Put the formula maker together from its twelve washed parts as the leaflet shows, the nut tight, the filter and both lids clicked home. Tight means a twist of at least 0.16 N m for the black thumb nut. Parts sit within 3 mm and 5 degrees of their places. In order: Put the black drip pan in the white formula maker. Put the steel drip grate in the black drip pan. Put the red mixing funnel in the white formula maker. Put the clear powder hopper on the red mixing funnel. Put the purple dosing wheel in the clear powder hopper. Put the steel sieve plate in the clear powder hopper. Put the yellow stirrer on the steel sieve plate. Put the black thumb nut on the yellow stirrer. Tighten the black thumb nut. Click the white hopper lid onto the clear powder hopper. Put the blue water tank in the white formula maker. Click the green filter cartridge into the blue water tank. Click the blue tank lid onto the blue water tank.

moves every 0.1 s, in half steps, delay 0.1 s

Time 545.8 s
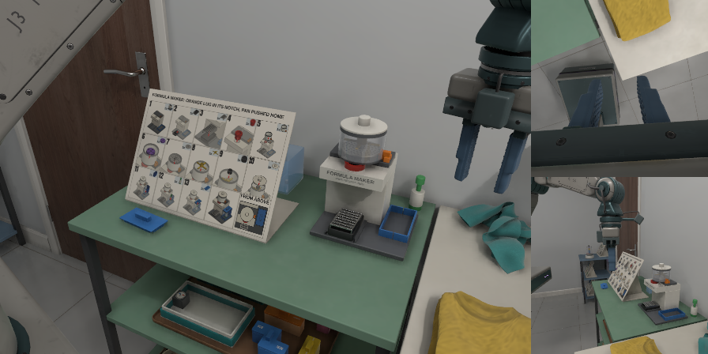C528 R567563359500600500571500429036e486482333

B499499437
B499499444
R499500502 B499499451
B499499459
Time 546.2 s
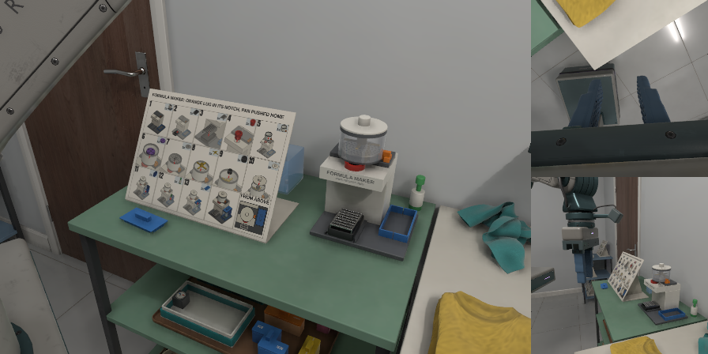C528 R575562326500600500555500417036e490482316

B499499468
R501500503500498500500 B500499477
B500499486
R500500504
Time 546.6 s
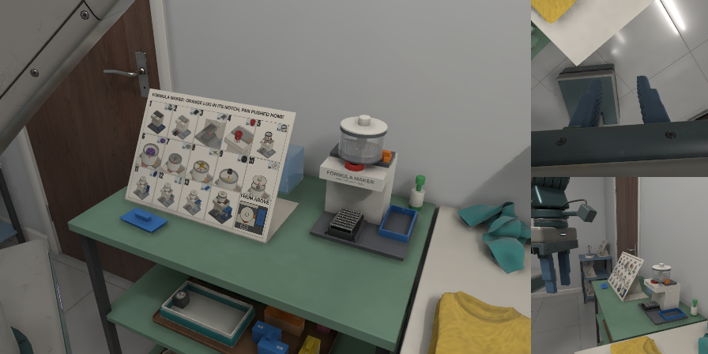C528 R576562313500600500549500413036e491482311

B505499508
B514499521
B524500539
R504504505 B534501559
